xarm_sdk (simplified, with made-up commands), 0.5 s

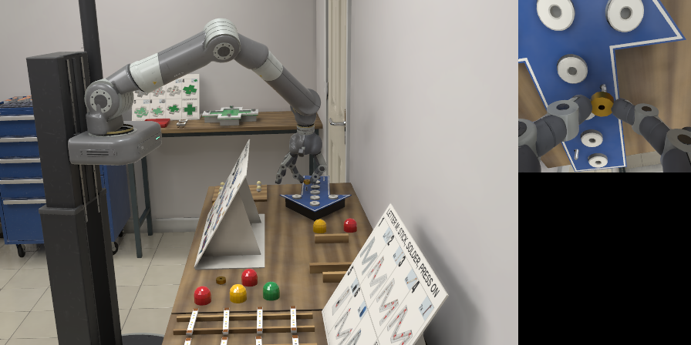R 620 327 93, -2 18 -98, -100 9 4, 19, tips 0 -25 176, 30 95 176, 0 17 178, -30 94 176. Base. Camera 873 -1678 700, -20 94 -28, 98 20 -3
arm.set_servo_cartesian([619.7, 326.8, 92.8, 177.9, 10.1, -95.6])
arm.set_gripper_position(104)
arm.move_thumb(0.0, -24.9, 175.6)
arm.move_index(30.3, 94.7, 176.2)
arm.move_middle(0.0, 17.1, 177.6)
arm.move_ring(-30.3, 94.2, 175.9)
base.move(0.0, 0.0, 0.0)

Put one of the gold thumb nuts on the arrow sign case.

arm.set_servo_cartesian([619.8, 327.0, 87.6, 178.3, 10.3, -95.8])
arm.set_gripper_position(27)
arm.move_thumb(0.0, -20.0, 174.6)
arm.move_index(30.3, 95.7, 175.2)
arm.move_middle(0.0, 10.1, 175.7)
arm.move_ring(-30.3, 96.2, 175.9)
base.move(-0.1, 0.0, 0.0)
